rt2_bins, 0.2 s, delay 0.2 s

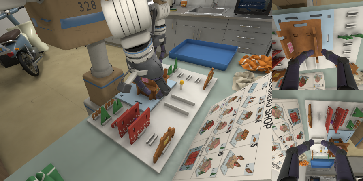R 474 -176 262, -1 34 -94, -100 0 1, 18, tips 0 -18 146, 0 17 146. L 305 134 180, -1 3 -100, 5 100 3, 20, tips 0 19 146, 0 -18 146. Base. Camera 654 -454 528, -52 60 -61, 78 62 -7

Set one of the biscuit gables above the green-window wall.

0 128 128 128 128 128 128 217 128 128 128 128 128 128 141 142 133 128 129 103 214 128 128 128 128 128 128 128 128 128
